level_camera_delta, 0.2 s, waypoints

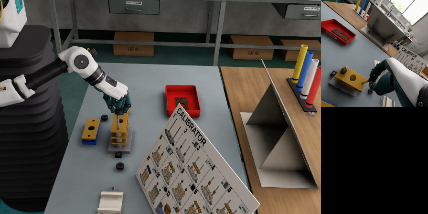R -127 696 947, 0 100 0, 100 0 -2, 11, tips 15 32 124, 24 58 125, 6 58 124, -10 43 56, -22 42 51. Base. Camera 1683, 2 58 81, 100 -3 0

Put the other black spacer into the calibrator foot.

R498503501502500499489t501511497i498492497m500496498r500500500l501500500
